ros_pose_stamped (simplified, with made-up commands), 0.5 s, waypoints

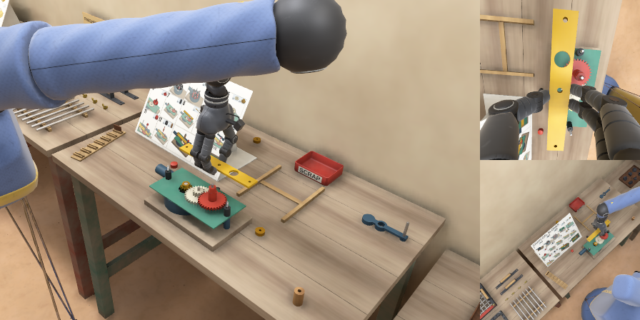R 590 -259 170, -1 0 -100, -99 -16 1, 30, tips 0 -28 176, 15 25 178, -15 24 178. Base. Camera -59 -1086 889, 55 62 -56, 76 -65 4
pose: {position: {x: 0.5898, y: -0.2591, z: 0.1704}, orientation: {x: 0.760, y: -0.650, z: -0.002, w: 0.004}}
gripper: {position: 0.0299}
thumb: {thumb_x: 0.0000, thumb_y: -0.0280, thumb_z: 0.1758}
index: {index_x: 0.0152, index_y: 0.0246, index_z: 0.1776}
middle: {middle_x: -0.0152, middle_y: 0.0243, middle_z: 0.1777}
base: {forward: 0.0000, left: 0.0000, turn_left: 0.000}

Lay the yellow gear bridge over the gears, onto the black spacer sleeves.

pose: {position: {x: 0.5413, y: -0.2337, z: 0.1557}, orientation: {x: 0.761, y: -0.649, z: -0.005, w: 0.005}}
gripper: {position: 0.0153}
thumb: {thumb_x: 0.0000, thumb_y: -0.0062, thumb_z: 0.1673}
index: {index_x: 0.0152, index_y: 0.0077, index_z: 0.1723}
middle: {middle_x: -0.0152, middle_y: 0.0063, middle_z: 0.1717}
